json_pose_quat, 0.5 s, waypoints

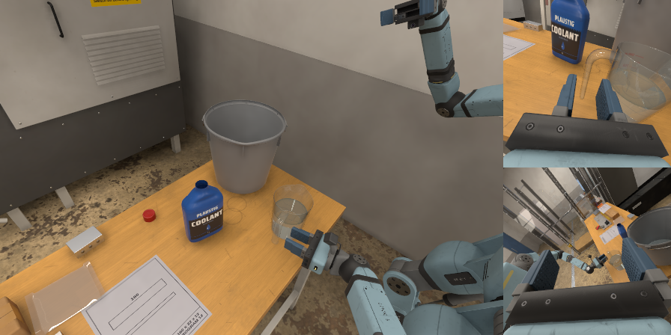R 564 -162 599, 19 98 -7, 88 -20 -43, 94. L 503 324 96, 98 17 -3, 17 -98 3, 32. Camera 353 743 703, 46 -61 -65, -76 -65 8
{"right": {"position": [0.564, -0.162, 0.599], "rotation": [0.540, -0.653, -0.330, -0.416], "gripper": 0.094}, "left": {"position": [0.503, 0.324, 0.096], "rotation": [0.048, -0.716, -0.073, -0.693], "gripper": 0.032}}

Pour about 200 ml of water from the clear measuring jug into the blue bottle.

{"right": {"position": [0.565, -0.162, 0.599], "rotation": [0.541, -0.652, -0.330, -0.416]}, "left": {"position": [0.544, 0.331, 0.089]}}
